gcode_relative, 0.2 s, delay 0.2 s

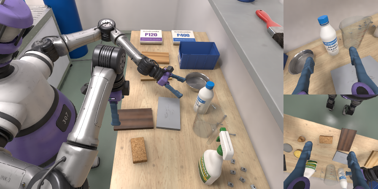R 438 -77 294, 0 0 -100, 0 100 0, 100. L 714 183 138, 87 -23 -44, -26 -97 0, 100. Camera 532 -440 779, -2 66 -75, 100 3 0

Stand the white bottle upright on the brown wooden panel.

T2 G91 G1 X11.8 Y-3.1 Z-5.4 A0.0 B0.0 C0.0 S94.0
